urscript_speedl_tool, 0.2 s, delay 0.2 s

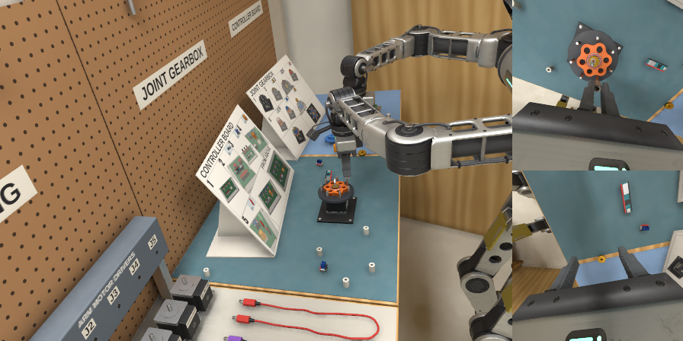R 220 596 1172, 0 100 0, -95 0 30, 73. L 146 607 964, -1 100 1, 8 -1 100, 13. Base. Camera 728, -9 50 86, 98 18 0

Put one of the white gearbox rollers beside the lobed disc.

speedl(in_tool([0.000, 0.000, 0.000, 0.00, 0.00, 0.00]), a=5) # right
rq_move(86) # right
speedl(in_tool([0.003, -0.002, 0.030, 0.00, 0.00, 0.00]), a=5) # left
rq_move(255) # left
set_base([0.000, 0.000, 0.00])
